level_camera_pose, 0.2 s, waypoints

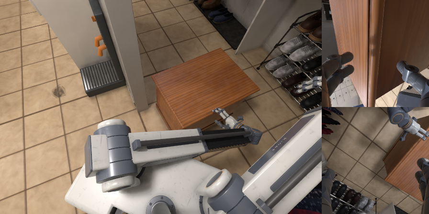R 592 502 304, 0 100 0, -90 0 44, 126, tips 0 -75 146, 12 74 147, -12 74 147. L 340 904 399, -47 55 69, 26 83 -49, 69, tips 0 44 146, 12 -43 147, -12 -43 147. Camera 1392, 0 89 46, 100 0 0
R648626326500600500410500544126t500500500i500500500m500500500 L585726350453555569526583451069t500500500i500500500m500500500

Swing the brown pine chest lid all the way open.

L582728354453555569526583451062t500496500i500503500m500503500
